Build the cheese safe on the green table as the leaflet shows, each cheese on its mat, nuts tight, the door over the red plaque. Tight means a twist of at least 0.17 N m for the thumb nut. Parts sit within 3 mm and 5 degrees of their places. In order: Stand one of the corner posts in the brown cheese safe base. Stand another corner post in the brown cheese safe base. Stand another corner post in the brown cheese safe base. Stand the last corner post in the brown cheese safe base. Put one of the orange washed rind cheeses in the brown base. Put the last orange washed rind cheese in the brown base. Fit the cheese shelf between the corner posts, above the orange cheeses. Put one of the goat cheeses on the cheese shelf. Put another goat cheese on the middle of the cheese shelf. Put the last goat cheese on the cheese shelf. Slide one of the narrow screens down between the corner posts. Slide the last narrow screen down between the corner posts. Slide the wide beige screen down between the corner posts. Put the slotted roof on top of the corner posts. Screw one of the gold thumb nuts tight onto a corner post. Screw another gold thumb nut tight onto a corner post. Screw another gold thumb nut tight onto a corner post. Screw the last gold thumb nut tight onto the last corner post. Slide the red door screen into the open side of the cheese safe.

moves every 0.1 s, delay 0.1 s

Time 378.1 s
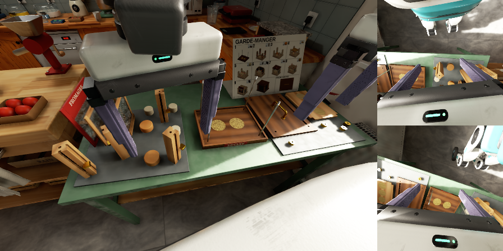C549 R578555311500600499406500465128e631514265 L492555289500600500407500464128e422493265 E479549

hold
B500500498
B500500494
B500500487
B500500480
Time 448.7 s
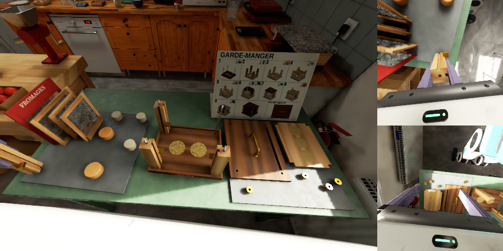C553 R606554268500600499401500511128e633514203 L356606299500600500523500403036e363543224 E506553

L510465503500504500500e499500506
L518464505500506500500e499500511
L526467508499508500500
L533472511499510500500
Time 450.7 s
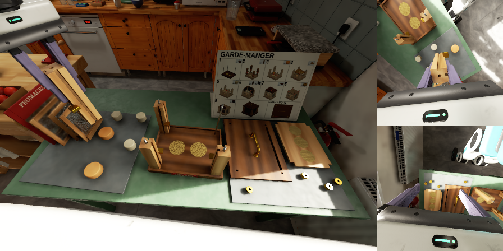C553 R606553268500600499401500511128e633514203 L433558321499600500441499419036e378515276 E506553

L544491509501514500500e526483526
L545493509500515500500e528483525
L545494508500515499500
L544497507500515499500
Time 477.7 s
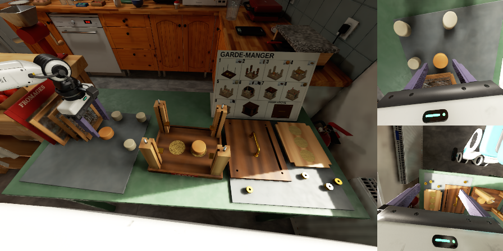C553 R606553268500600499401500511128e633513203 L410623339500600499489499401079e376534277 E506553

L500523500
L500517500
L500510500
hold
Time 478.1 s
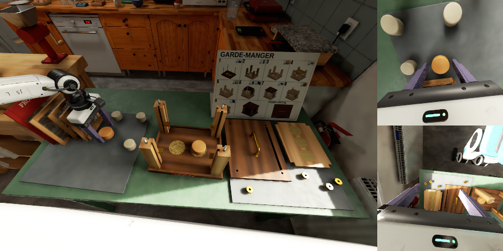C553 R606553268500600499401500511128e633513203 L410632339500600499489499401079e377536278 E506553

L500501500
L500500500500500500497
L500500500500500500508
hold
hold
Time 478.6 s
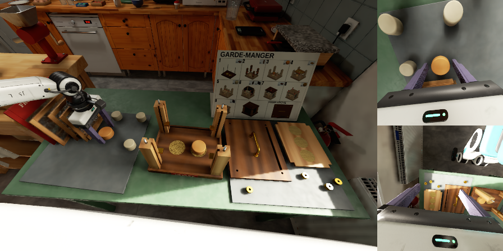C553 R606553268500600499401500511128e633513203 L410632339500600500489500401079e377536278 E506553

hold
L500500500500500500497
hold
hold
L500500500500500500508
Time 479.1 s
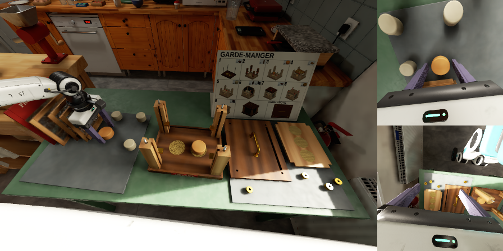C553 R606553268500600499401500511128e633513203 L410632339500600500489500401074e377536278 E506553

L500500500500500500497
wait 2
L500500500500500500508
L500500500500500500497
hold
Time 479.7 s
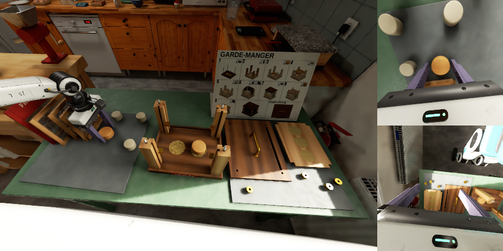C553 R606553268500600499401500511128e633513203 L410632339500600500489500401072e377536278 E506553

hold
hold
L500500500500500500497
hold
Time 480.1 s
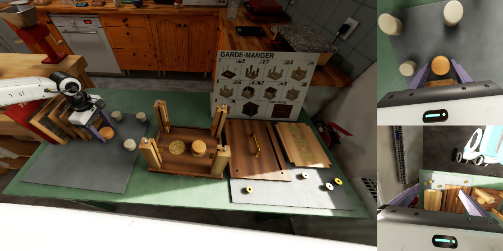C553 R606553268500600499401500511128e633513203 L410632339500600500489500401066e377536278 E506553

L500500500500500500497
hold
L500500500500500500497
hold
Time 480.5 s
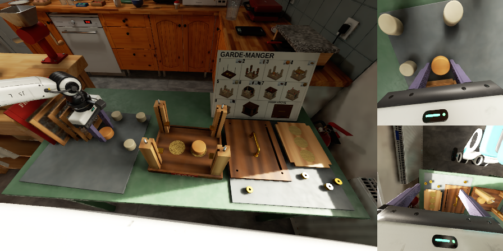C553 R606553268500600499401500511128e633513203 L410632339500600500489500401060e377536278 E506553

L500500500500500500497
hold
L500500500500500500497
hold
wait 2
